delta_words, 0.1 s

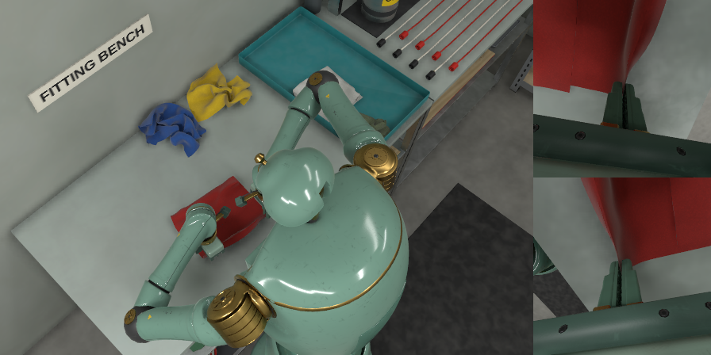R 13 1526 743, 1 100 -4, -61 3 79, 3. L -155 1528 616, 3 100 -2, 61 -3 -79, 3. Base. Camera 2330, 1 87 49, 100 -1 0

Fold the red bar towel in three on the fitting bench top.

R left 11 up 18 away 12 tipnear 2 tipright 2 open 2 L left 7 up 18 away 12 tipnear 2 tipright 2 open 2 B500500500
